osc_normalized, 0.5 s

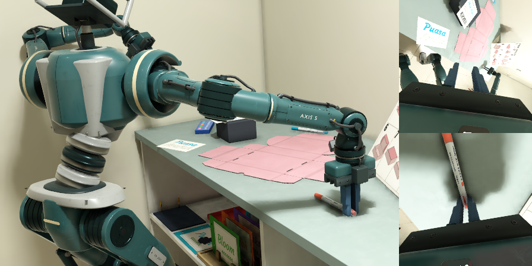R 99 -718 814, 0 0 -100, 85 -52 0, 11. L 424 85 1084, 1 -71 -71, 0 -71 71, 32. Base. Camera -1076 -1148 1338, 79 56 -25, 56 -82 -8

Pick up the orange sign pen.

[0.039, 0.061, 0.265, 0.000, 0.000, 0.000, 1.00, 0.000, 0.000, 0.000, 0.000, 0.000, 0.000, 0.43, 0.000, 0.000, 0.000]
